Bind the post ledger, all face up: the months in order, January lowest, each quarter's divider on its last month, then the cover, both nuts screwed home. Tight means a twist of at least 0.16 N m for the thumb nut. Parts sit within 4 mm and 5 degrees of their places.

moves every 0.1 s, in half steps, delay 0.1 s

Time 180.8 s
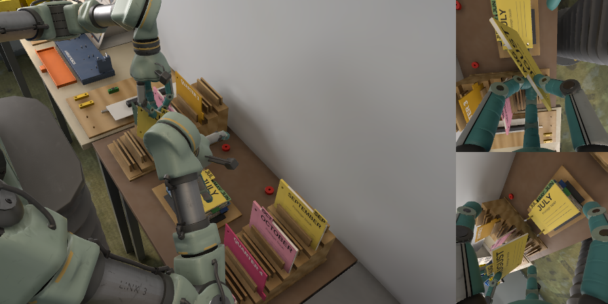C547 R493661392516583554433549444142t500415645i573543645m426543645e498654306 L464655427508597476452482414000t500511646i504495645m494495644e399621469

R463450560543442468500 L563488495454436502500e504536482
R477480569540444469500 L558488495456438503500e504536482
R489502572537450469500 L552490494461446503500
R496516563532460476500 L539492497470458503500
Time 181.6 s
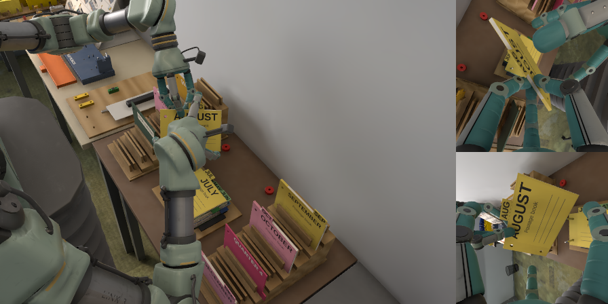C547 R487655410500555584482582446142t500415645i573543645m426543645e485665305 L480652425525582449500447415001t500511646i503495645m494495644e400629465

L499496497
hold
R499498497
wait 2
L497498496
R496498498
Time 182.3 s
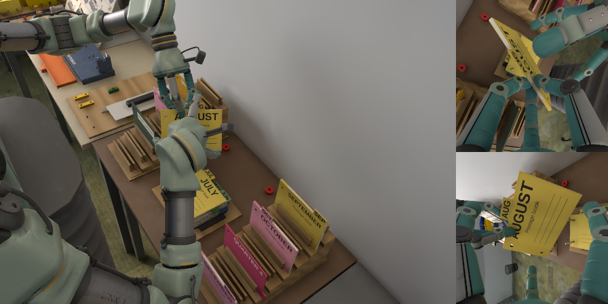C547 R487655411500554584483583447142t500415645i573543645m426543645e484665305 L480652425526582449500447415001t500511646i503495645m494495644e400629465

hold
L496498498
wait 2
R497500501501504507500
R496506504502506514500
R495512511501510525500
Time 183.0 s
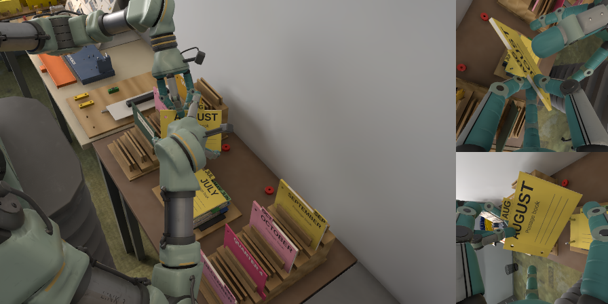C547 R486655411499554584482583447142t500415645i573543645m426543645e484665305 L480653425526582449500447415001t500511646i503495645m494495644e399629465

R492518516502512532500e471516514
R491522522502512532500
R491524527503510526500
R493522528
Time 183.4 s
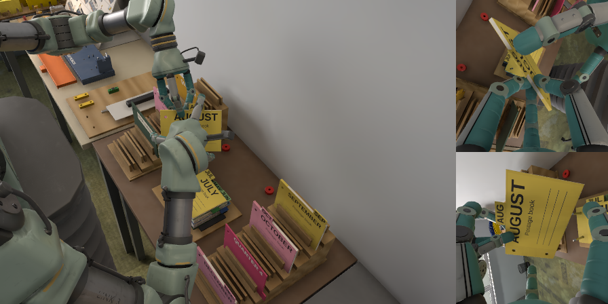C547 R485658414496553585466579449142t500415645i573543645m426543645e481667307 L480652425526582449500447415001t500511646i503495645m494495644e399629465

R494516526501504507500
L499496497
hold
R499500502
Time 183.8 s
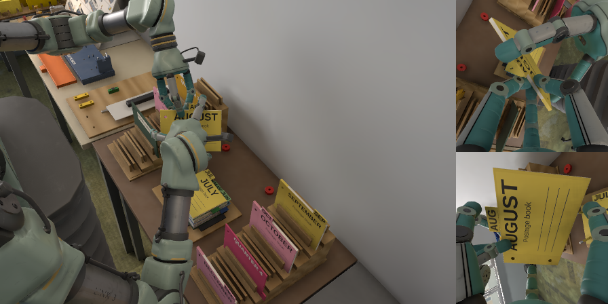C547 R485661418495552585461577450142t500415645i573543645m426543645e477669310 L480653425526582449500447415001t500511646i503495645m494495644e399629465

hold
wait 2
Rt500503501i495497501m504498501
Rt500502500i496497501
Ri496497501m504498501
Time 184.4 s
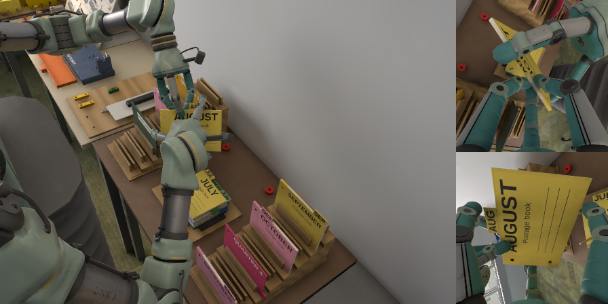C547 R485661418495552585461577450142t500417645i571541646m428542646e477669310 L480652425526582449500447415001t500511646i503495645m494495644e399629465

Rt500501500i496497501m504498501
Rt500502501i495497501m504498501
Rt500503501m504498501
Ri495498500m503498500
Rt500502500i495498501
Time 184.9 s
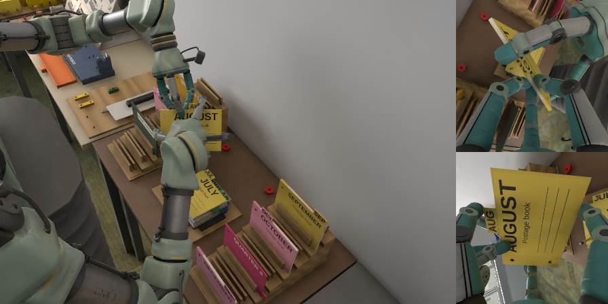C547 R485661418496552585461577450142t500419646i567538646m433539647e477669310 L480652425526582449500447415001t500511646i503495645m494495644e399629465

Ri494497501
Rt500499499i492495502m502498500
Rt500499498m503497500
Rm504497500
Rt500501499i494495501m504497501
Rt500502500
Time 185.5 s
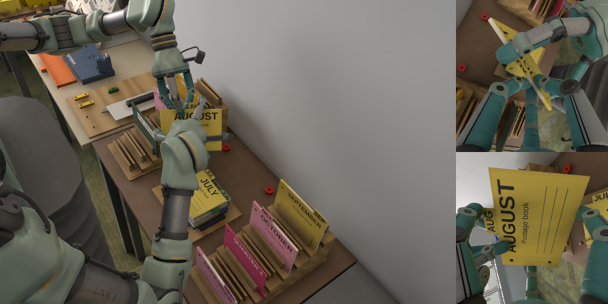C547 R485661418496553585461577450137t500419644i563537646m435537646e477669310 L480652425526582449500447415000t500511646i503495645m494495644e399629465

hold
hold
R499494497
R499492497
hold
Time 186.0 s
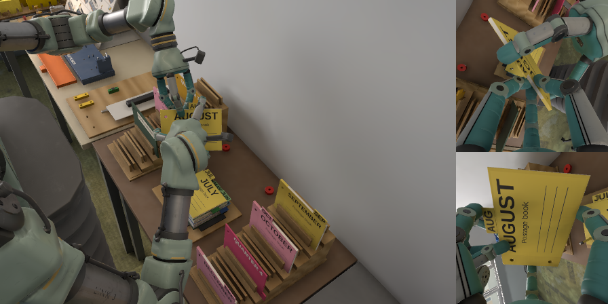C547 R485661418496553585461577450136t500419643i563537646m436537646e477669310 L480652425526582449500447415000t500511646i503495645m494495644e399629465

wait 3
Lt500486493i485510489m515509490
R499498497 L498502495t500501500i499500500m501500500
Lt500501500i501499500m499499500
R499500497 L498504495t500502500i502499500m498499500
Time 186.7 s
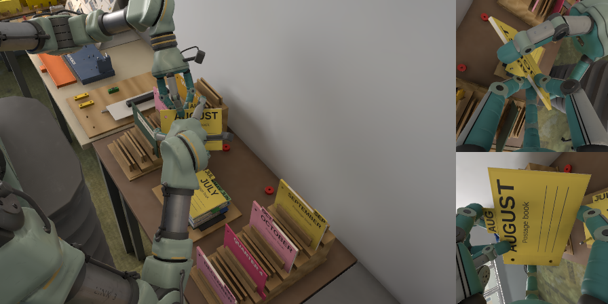C547 R485661418496553585461578450136t500419644i564537646m436537646e477669310 L480652425526582449500447415003t500513647i505494646m493494645e399629465

R498500495 Lt500503499i503499499m497499499
R499504493 L498502495t500507499i509496500m493497500
R500508487497502501500 Lt500510499i512495500m491496501
R503516481495504502500 Lt500506500i510496501
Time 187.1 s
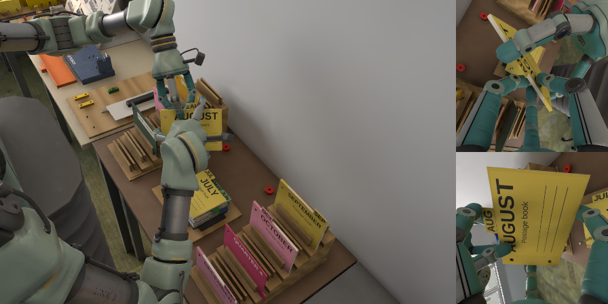C547 R485661418495552585461578450136t500419643i563537646m436536646e477669310 L480653425526582449500447415014t500518646i510492646m488492645e399629465

R506522474486514506500e491504496 L496488503i506498501
R510528467476524513500e493502505 L492476512i503499501m497499501
R516528463463538520500e500498527 L480464526504504502500
R520528461453548523500e511488546 L466462537508508502500i501500500
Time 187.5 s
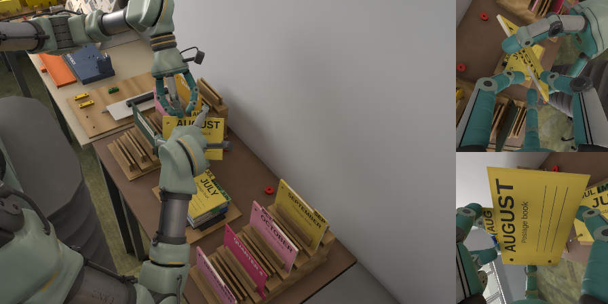C547 R486665415498557582456574448136t500419643i563537646m436536646e476669308 L479652425526582449500447415027t500523646i518489646m482490646e399629465

R522526460446554527500e521482562 L444470550519520503500
R525526459444558528500e526474569 L424480558528528503500
R527526460442558527500e531468569 L408494564536538504500
R527528460442558527500e544458564 L402502563539542506500
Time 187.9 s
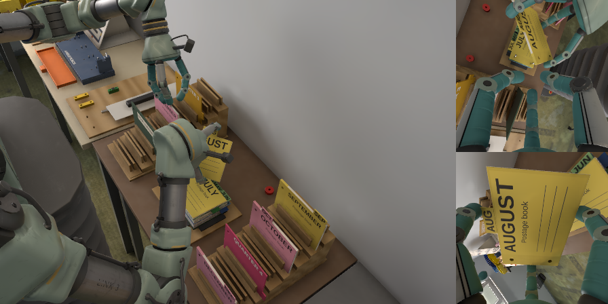C547 R489670408508576564434552446136t500419643i563536646m436536646e478668315 L473648432522586453494453412028t500523646i519489647m481489647e395623469

R526526461442556527500e581434549 L408508555541546507500
R529528461442558527500e616406531 L418512544543546508500
R529534461445556526500e631388520 L432516533543546508500
R527542464447554525500e607396522 L445516522543546508500
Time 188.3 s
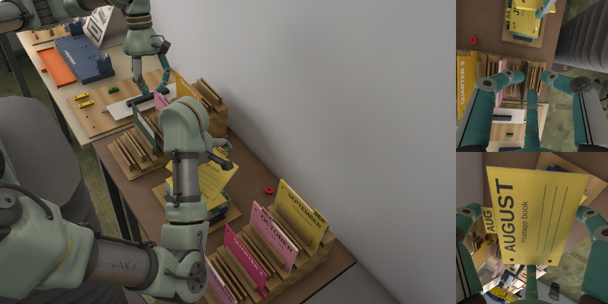C547 R493675402510593536414526457136t500418643i563536646m436536646e487660323 L458649442511594469475472407028t500523646i519489646m481489647e387617474

R520552472453548523500e563428527 L454516517542546505500
R511560483462540519500 L458516513539544506500
R501554494472528515500 L463512511533536505500
R496544498482518509500m499502500 L471508508525526504500
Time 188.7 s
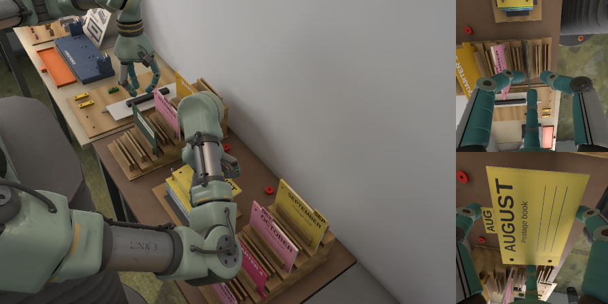C547 R496685397503600506402505479136t500418643i563536646m436536646e500647326 L450653446502600491451493413028t500523646i519489646m481489647e385614475

R496528500490510506500m499504501 L482504505
R498514499m500504501 L491502500508508502500
Ri496496501
Ri497496501m501499500
